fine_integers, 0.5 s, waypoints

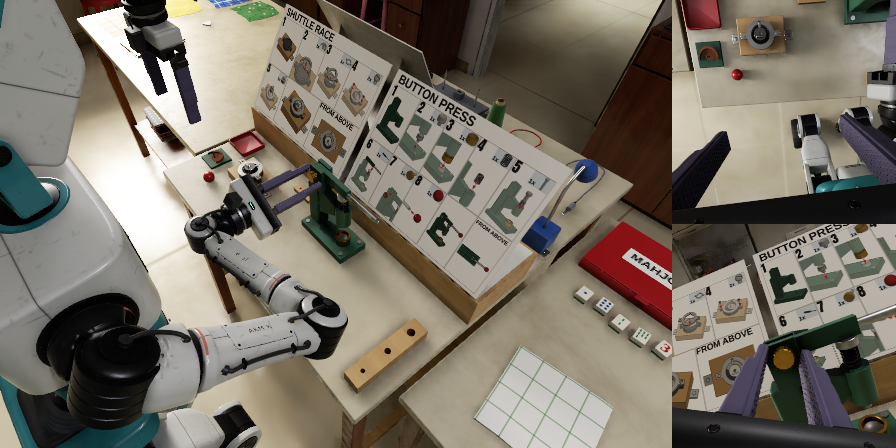R 533 -3 192, 100 -7 0, -6 -87 -49, 37. L 379 225 343, 0 0 -100, 0 -100 0, 128. Base. Camera 107 -556 833, 44 49 -75, 74 -67 0
53256,-279,19180,-19376,5801,-19714,3670,37864,22497,34323,31413,20,11,12800,0,0,0

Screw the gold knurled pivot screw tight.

53258,-292,19179,-19373,5841,-19673,3140,37864,22495,34323,31412,20,11,12800,7,-1,-1
